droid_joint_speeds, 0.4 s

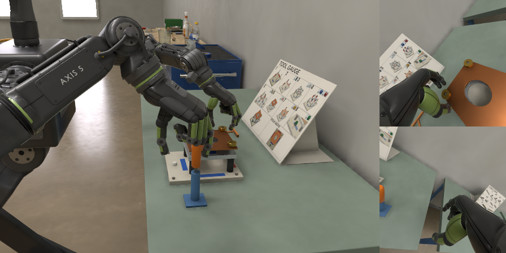R joints 83 88 -53 123 78 -90 47, 394 -401 247, 1 0 -100, 97 -26 1, 41, tips 15 9 124, 15 85 126, 7 44 74, -10 40 66, -22 39 60. L joints 91 25 -89 90 64 -65 49, 572 23 122, 0 0 -100, -93 37 0, 46, tips 15 -16 124, 24 -78 126, 6 -77 125, -10 -39 65, -21 -39 59. Torso joints 395. Base. Camera 318 -952 517, 14 92 -37, 99 -14 2

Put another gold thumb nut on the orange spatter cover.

[0.00, -0.01, 0.00, 0.00, 0.00, -0.01, 0.00, 0.58, 0.000, 0.000, 0.000, 0.000, 0.000, 0.000, 0.000, 0.000, 0.000, 0.000, 0.000, 0.000, 0.000, 0.000, 0.000, 0.09, 0.47, 0.02, 0.35, 0.09, -0.05, -0.03, 0.52, 0.000, 0.000, 0.000, 0.000, 0.000, 0.000, 0.000, 0.000, 0.000, 0.000, -0.003, 0.003, 0.000, 0.000, 0.000, -0.001, 0.000, 0.000, 0.000]
